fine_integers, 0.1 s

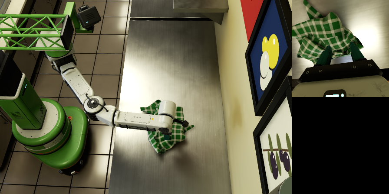R 880 -318 999, 1 0 -100, -2 -100 0, 58. Camera 870 -967 2339, -7 54 -84, 100 6 -5
87959,-31803,99914,-31403,260,-101,5812

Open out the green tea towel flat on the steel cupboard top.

89505,-27509,100772,-30864,-5731,-93,5512
